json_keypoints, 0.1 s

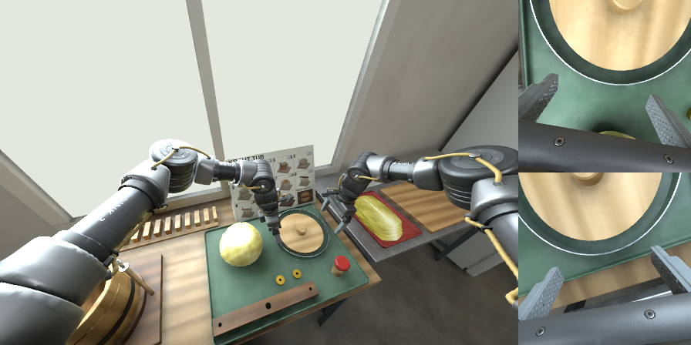R 612 -249 77, -6 20 -98, 96 28 -1, 106. L 550 -16 74, 5 -20 -98, -96 -27 0, 106. Base. Camera 137 8 682, 78 7 -62, 9 -100 0
{"right": {"points": [619.7, -272.6, 194.4, 551.5, -266.2, 77.5, 672.3, -231.6, 76.4]}, "left": {"points": [543.9, 7.6, 191.8, 489.3, -33.2, 74.6, 610.9, 0.7, 74.2]}, "base": [0.0, 0.0, 0.000]}

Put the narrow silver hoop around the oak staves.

{"right": {"points": [622.6, -272.1, 170.3, 555.5, -266.5, 52.8, 676.3, -231.9, 52.7]}, "left": {"points": [543.0, 7.7, 171.7, 488.7, -32.6, 54.1, 610.1, 2.1, 54.0]}, "base": [0.0, 0.0, -0.001]}
